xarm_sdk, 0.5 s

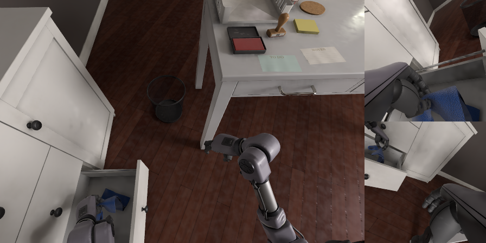R 355 -222 487, 0 0 -100, 76 64 0, 60, tips 15 9 125, 24 84 125, 5 84 125, -11 40 66, -27 37 60. L 364 324 315, 6 1 -100, -97 -21 -7, 3, tips 12 -39 123, 21 -57 124, 5 -58 125, -12 -43 55, -28 -40 51. Base. Head -20 62. Camera 220 -22 1144, 44 -16 -88, -34 -94 0
right.set_servo_cartesian([355.2, -222.4, 486.5, -179.8, -0.1, 130.1])
right.set_gripper_position(534)
right.move_thumb(15.5, 8.9, 124.5)
right.move_index(23.9, 84.1, 125.4)
right.move_middle(5.0, 84.2, 125.2)
right.move_ring(-11.3, 39.8, 66.3)
right.move_little(-27.0, 37.3, 59.9)
left.set_servo_cartesian([363.8, 324.4, 315.1, -176.2, 0.0, -77.6])
left.set_gripper_position(26)
left.move_thumb(11.6, -39.3, 123.2)
left.move_index(21.3, -56.7, 124.4)
left.move_middle(5.0, -57.7, 125.0)
left.move_ring(-11.8, -42.8, 55.5)
left.move_little(-27.7, -39.9, 50.9)
base.move(0.0, 0.0, 0.0)
head.move(-20.1, 61.9)

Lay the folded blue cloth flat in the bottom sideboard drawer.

right.set_servo_cartesian([355.3, -222.8, 486.6, -179.8, -0.1, 130.1])
right.set_gripper_position(533)
right.move_thumb(15.6, 8.9, 124.5)
right.move_index(23.8, 84.7, 125.4)
right.move_middle(5.0, 85.0, 124.4)
right.move_ring(-11.3, 39.6, 66.6)
right.move_little(-27.0, 37.3, 60.2)
left.set_servo_cartesian([361.1, 314.6, 301.7, -177.3, 0.1, -64.8])
left.set_gripper_position(0)
left.move_thumb(17.3, -55.1, 117.0)
left.move_index(20.3, -47.5, 122.4)
left.move_middle(5.0, -49.2, 120.8)
left.move_ring(-11.6, -42.2, 55.9)
left.move_little(-27.5, -40.0, 50.9)
base.move(0.0, -0.1, 0.0)
